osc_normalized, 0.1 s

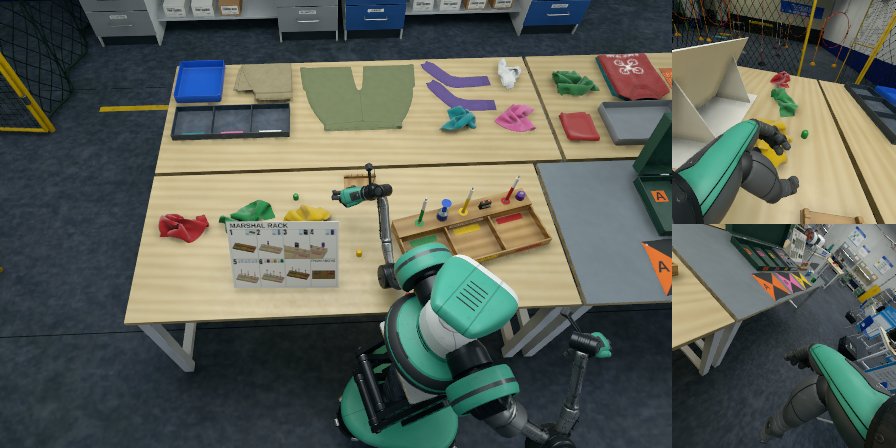R 451 -168 256, 0 0 -100, 100 0 0, 96, tips 15 -12 123, 21 106 124, 4 106 125, -13 107 122, -28 104 102. L -64 729 157, -8 70 -71, 99 11 0, 40, tips 15 -20 124, 24 -74 126, 7 -74 126, -10 -40 66, -21 -39 60. Base. Camera -443 -362 1725, 17 51 -84, 95 -31 0

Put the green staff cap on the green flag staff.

[0.000, 0.000, 0.000, 0.000, 0.000, 0.000, -1.00, 0.000, 0.000, 0.000, 0.000, 0.000, 0.000, 0.000, 0.000, 0.000, 0.000, 0.000, 0.000, 0.000, 0.000, 0.000, -0.103, 0.060, -0.052, -0.062, -0.002, -0.016, 0.14, 0.000, 0.000, 0.000, 0.000, -0.010, 0.000, 0.000, -0.007, 0.000, 0.000, 0.000, 0.000, 0.000, 0.000, 0.000, 0.000, 0.000, 0.000]
